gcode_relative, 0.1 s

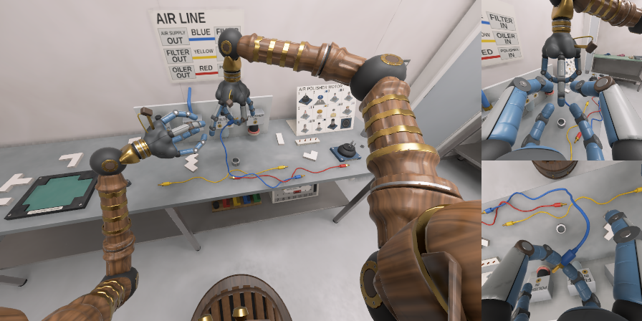R 720 -84 271, 0 0 -100, 85 53 0, 10, tips 0 -14 162, 116 0 177, 0 15 161, -116 0 177. L 629 61 322, 52 -85 -5, -58 -40 71, 53, tips 0 36 179, 36 0 179, 0 -36 179, -37 0 179. Base. Camera 116 -13 669, 68 -11 -73, -17 -99 0

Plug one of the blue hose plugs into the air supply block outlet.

T1 G91 G1 X0.0 Y0.0 Z0.0 A0.0 B0.0 C0.0 S0.0
T2 G91 G1 X2.6 Y-3.7 Z-0.9 A-0.1 B-0.2 C0.2 S52.6
